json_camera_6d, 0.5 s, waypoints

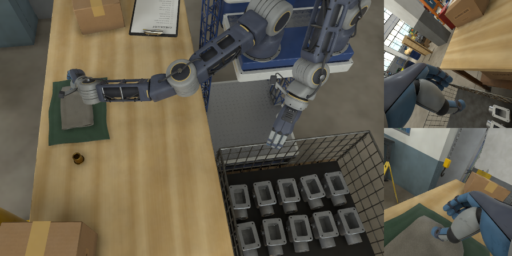R -479 -175 1219, -55 28 79, -20 -96 20, 37, tips 13 15 104, 17 64 105, 3 64 105, -11 64 102. L 247 25 933, -7 56 83, 45 -72 52, 41, tips 13 -12 104, 17 -66 105, 3 -66 105, -10 -66 102. Camera 1049, 3 -49 -87
{"right": {"position": [-0.479, -0.175, 1.219], "rotation": [-0.812, 0.050, -0.581, -0.200, -0.960, 0.197], "gripper": 0.037, "thumb": [0.013, 0.015, 0.104], "index": [0.017, 0.064, 0.105], "middle": [0.003, 0.064, 0.105], "ring": [-0.011, 0.064, 0.102]}, "left": {"position": [0.247, 0.025, 0.933], "rotation": [-0.890, -0.409, 0.200, 0.450, -0.724, 0.522], "gripper": 0.041, "thumb": [0.013, -0.012, 0.104], "index": [0.017, -0.066, 0.105], "middle": [0.003, -0.066, 0.105], "ring": [-0.010, -0.066, 0.102]}}

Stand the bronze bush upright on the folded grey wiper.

{"right": {"position": [-0.479, -0.193, 1.192], "rotation": [-0.813, 0.050, -0.581, -0.200, -0.960, 0.196], "gripper": 0.037, "thumb": [0.013, 0.015, 0.104], "index": [0.017, 0.064, 0.105], "middle": [0.003, 0.064, 0.105], "ring": [-0.011, 0.065, 0.102]}, "left": {"position": [0.247, 0.025, 0.933], "rotation": [-0.890, -0.409, 0.200, 0.450, -0.724, 0.523], "gripper": 0.041, "thumb": [0.013, -0.012, 0.104], "index": [0.017, -0.067, 0.105], "middle": [0.004, -0.066, 0.105], "ring": [-0.011, -0.066, 0.103]}}
